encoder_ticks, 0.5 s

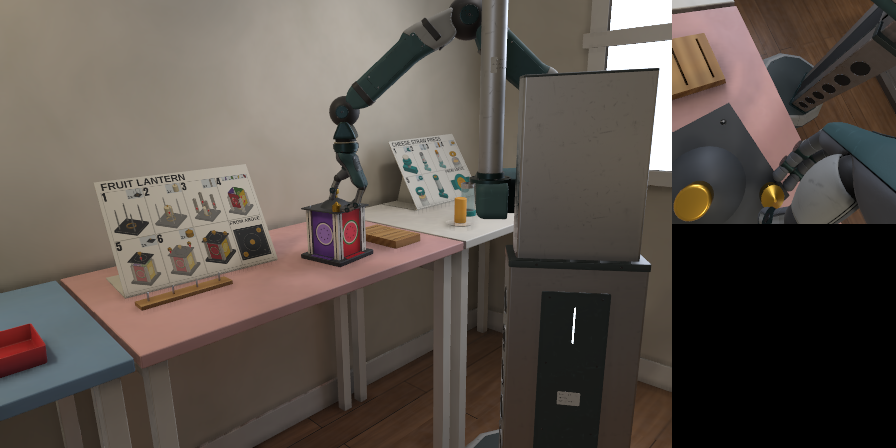R joints -94 35 94 50 -163, 50 552 175, 14 58 -80, -18 -78 -60, 29, tips 15 25 124, 21 69 125, 5 69 125. Torso joints 691. Base. Camera -1225 225 437, 94 25 -24, 25 -97 -4
983,2451,3123,2620,190,29,15,25,124,21,69,125,5,69,125,691,0,0,2048

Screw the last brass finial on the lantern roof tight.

984,2453,3122,2618,194,19,15,30,124,21,64,125,4,64,125,691,0,0,2048
